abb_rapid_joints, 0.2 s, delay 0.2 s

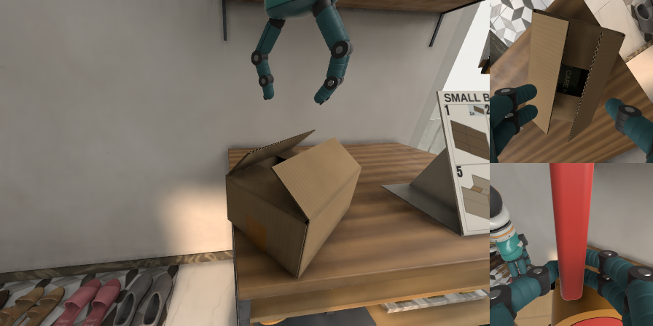R joints 76 110 -45 113 144 -37 59, 470 -259 490, 63 69 -35, 74 -67 2, 15, tips 0 -18 144, 12 15 146, -12 15 146. L joints 118 36 -89 84 -71 77 132, 486 -21 268, 12 -6 -99, 47 88 0, 68, tips 0 43 145, 12 -42 146, -12 -42 147. Torso joints 481. Base. Head 8 24. Camera 200 14 270, 91 13 -41, 14 -99 0
T_ROB_R: MoveAbsJ [75.6,109.7,-45.2,113.1,144.5,-37.0,58.7], vmax, fine, tool0;
T_ROB_R: g_MoveTo 15.3;
T_ROB_R: Set_thumb [0.0,-17.6,144.3];
T_ROB_R: Set_index [11.5,15.2,145.9];
T_ROB_R: Set_middle [-11.5,14.6,146.2];
T_ROB_L: MoveAbsJ [118.4,35.8,-89.3,84.0,-71.2,77.2,132.4], vmax, fine, tool0;
T_ROB_L: g_MoveTo 68.2;
T_ROB_L: Set_thumb [0.0,43.1,145.2];
T_ROB_L: Set_index [11.5,-42.2,146.3];
T_ROB_L: Set_middle [-11.5,-42.3,146.5];
Set_torso [480.8];
Set_base [0.0,0.0,0.0];
Set_head [8.0,23.9];

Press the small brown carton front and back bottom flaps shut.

T_ROB_R: MoveAbsJ [75.6,109.7,-45.2,113.0,144.4,-37.1,58.6], vmax, fine, tool0;
T_ROB_R: g_MoveTo 0.7;
T_ROB_R: Set_thumb [0.0,7.9,132.0];
T_ROB_R: Set_index [11.5,-5.2,136.7];
T_ROB_R: Set_middle [-11.5,-8.5,134.2];
T_ROB_L: MoveAbsJ [118.3,35.7,-89.3,83.9,-71.2,77.2,132.4], vmax, fine, tool0;
T_ROB_L: g_MoveTo 68.1;
T_ROB_L: Set_index [11.5,-42.2,146.1];
T_ROB_L: Set_middle [-11.5,-42.6,146.1];
Set_base [0.2,49.7,-5.1];
